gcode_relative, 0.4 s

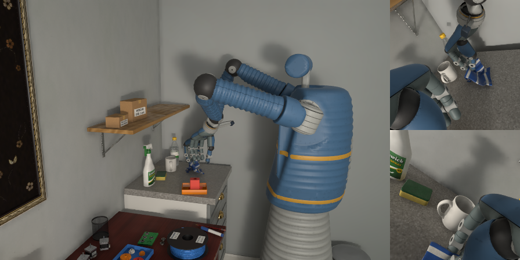R 721 -349 949, 0 0 -100, 100 1 0, 0, tips 27 65 196, 37 88 200, 8 84 198, -22 82 194. L 569 -79 1066, 0 0 -100, -77 64 0, 41, tips 27 -41 198, 37 -108 199, 7 -108 199, -22 -109 194. Camera 128 1709 1637, 26 -94 -21, -96 -27 0

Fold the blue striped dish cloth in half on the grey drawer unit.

T1 G91 G1 X0.5 Y7.0 Z-7.3 A0.0 B-0.4 C7.6 S0.0
T2 G91 G1 X0.0 Y0.0 Z0.0 A0.0 B0.0 C0.0 S40.5
